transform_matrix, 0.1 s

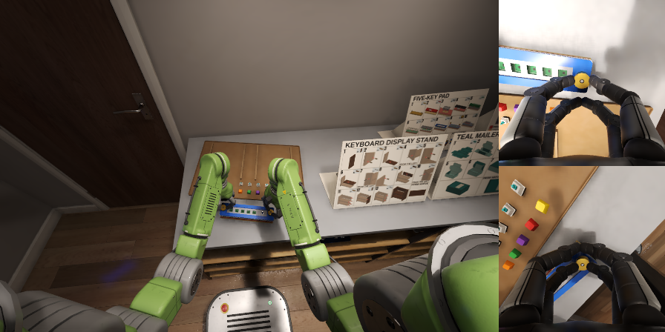R 429 -138 59, 0 1 -100, -85 -53 0, 0, tips 18 -8 143, 18 4 142, -18 15 146, -18 -13 145. L 477 64 53, 0 0 -100, 9 100 0, 18, tips 20 16 147, 18 -17 147, -18 -5 143, -18 6 143. Base. Head -6 52. Camera 105 -8 768, 61 -6 -79, -10 -100 0
right matrix: 0.526 -0.851 0.000 0.429 -0.851 -0.526 0.009 -0.138 -0.007 -0.005 -1.000 0.059; gripper: 0.000; thumb: 0.018 -0.008 0.143; index: 0.018 0.004 0.142; middle: -0.018 0.015 0.146; ring: -0.018 -0.013 0.145
left matrix: -0.996 0.091 0.002 0.477 0.091 0.996 0.002 0.064 -0.002 0.002 -1.000 0.053; gripper: 0.018; thumb: 0.020 0.016 0.147; index: 0.018 -0.017 0.147; middle: -0.018 -0.005 0.143; ring: -0.018 0.006 0.143
base: 0.000 0.000 0.000
head: -0.096 0.909

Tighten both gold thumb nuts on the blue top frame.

right matrix: 0.523 -0.852 0.000 0.428 -0.852 -0.523 0.002 -0.139 -0.001 -0.001 -1.000 0.053; thumb: 0.018 -0.002 0.142; index: 0.018 -0.004 0.139; middle: -0.018 -0.005 0.138; ring: -0.018 0.004 0.138
left matrix: -0.993 0.115 0.002 0.478 0.115 0.993 0.002 0.064 -0.002 0.002 -1.000 0.052; gripper: 0.002; thumb: 0.019 0.000 0.140; index: 0.020 0.004 0.138; middle: -0.018 0.006 0.137; ring: -0.018 -0.005 0.137
head: -0.097 0.908
